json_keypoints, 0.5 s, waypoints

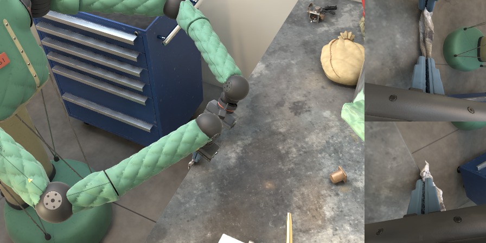R 797 102 24, -27 5 -96, -94 18 28, 2. L 795 204 26, -27 -50 -82, -96 14 23, 2. Camera 1302 -732 1310, -37 56 -75, 87 48 -7
{"right": {"points": [829.8, 96.5, 139.1, 807.4, 100.4, 20.7, 786.6, 104.3, 26.8]}, "left": {"points": [827.1, 263.8, 124.7, 783.8, 205.7, 28.4, 805.4, 202.6, 23.2]}}

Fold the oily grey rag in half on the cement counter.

{"right": {"points": [919.6, 87.6, 129.8, 881.7, 99.5, 16.1, 864.5, 105.5, 24.2]}, "left": {"points": [919.3, 259.5, 118.4, 859.5, 206.5, 28.1, 882.0, 201.5, 19.4]}}
